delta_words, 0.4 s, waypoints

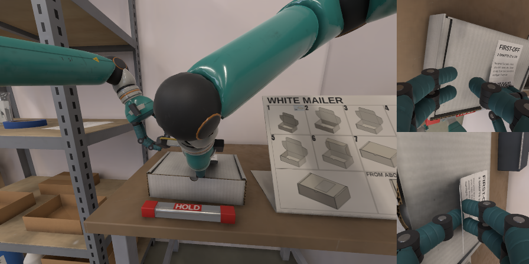R 13 149 331, 10 61 78, 7 -79 61, 0, tips 0 -7 145, 12 6 146, -12 6 147. L -109 117 388, 50 87 3, 87 -50 4, 12, tips 0 15 145, 12 -14 146, -12 -14 146. Base. Head -14 12. Camera 243, 0 21 98, 100 0 0

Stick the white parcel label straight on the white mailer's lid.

R near 1t500508496i500493497m500494497 L right 109 down 7 away 8 tipaway 0 close 1t500500500i500500500m500500500 B500500500 E500501
